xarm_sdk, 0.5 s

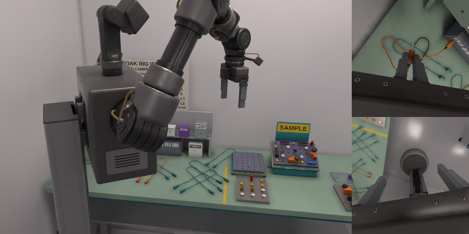R 456 -28 558, 0 0 -100, 0 -100 0, 110. L 50 805 168, 0 21 -98, 100 0 0, 12. Base. Camera -119 -993 883, 33 88 -33, 94 -35 0
right.set_servo_cartesian([456.4, -28.2, 558.5, -180.0, 0.0, 0.0])
right.set_gripper_position(850)
left.set_servo_cartesian([49.6, 804.5, 168.4, 179.9, -12.1, 89.9])
left.set_gripper_position(92)
base.move(0.0, 0.0, 0.0)

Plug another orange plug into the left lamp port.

right.set_servo_cartesian([456.1, -28.3, 558.5, -180.0, 0.0, 0.0])
left.set_servo_cartesian([76.6, 836.8, 173.5, 180.0, -12.0, 67.9])
left.set_gripper_position(0)
base.move(0.1, 0.0, 0.0)
